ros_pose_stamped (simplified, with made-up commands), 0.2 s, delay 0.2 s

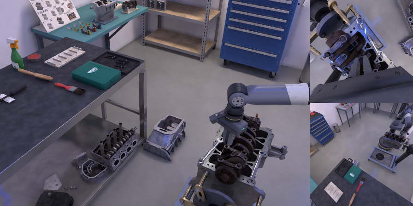R 626 186 1031, 0 0 -100, 91 -42 0, 13. Base. Camera 482 1103 1864, 37 -71 -60, -88 -47 2
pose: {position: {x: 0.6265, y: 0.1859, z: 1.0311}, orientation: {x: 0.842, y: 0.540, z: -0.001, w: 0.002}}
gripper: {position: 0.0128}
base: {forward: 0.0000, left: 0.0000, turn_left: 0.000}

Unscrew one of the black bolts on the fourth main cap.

pose: {position: {x: 0.6271, y: 0.1855, z: 1.0312}, orientation: {x: 0.648, y: 0.761, z: -0.001, w: 0.002}}
gripper: {position: 0.0000}
